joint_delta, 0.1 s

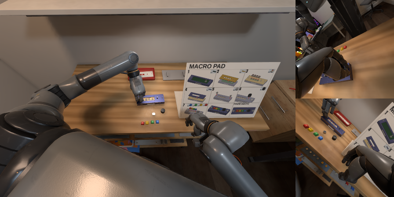R joints -5 45 -42 143 13 -75 28, 370 -100 53, -5 -3 -100, 85 52 -5, 31, tips 17 23 123, 26 71 125, 6 71 125, -13 40 67. L joints 25 54 -29 106 96 -98 -92, 443 223 44, 3 -1 -100, 69 72 1, 7, tips 17 -35 124, 24 -56 125, 6 -60 125, -14 -43 56. Torso joints 633. Head 22 56. Camera 116 27 596, 52 21 -83, 37 -93 0

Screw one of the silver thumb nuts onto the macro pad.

R500500500500500500500499t500501500i500500500m500500500r500499499 L501500500500500500501506t500502500i500498500m500498500r500500500
